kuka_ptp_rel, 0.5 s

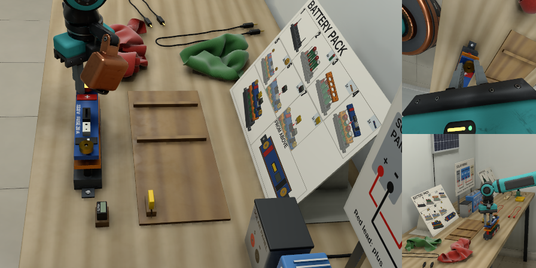R joints -12 -5 109 0 76 65, 589 109 104, 0 0 -100, 80 59 0, 23. Camera 648 -741 719, 17 74 -65, 99 -13 11

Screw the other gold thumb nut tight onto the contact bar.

PTP_REL {A1 0.11, A2 -0.11, A3 0.24, A4 0.29, A5 -0.23, A6 57.63}
GRIP(0.4)
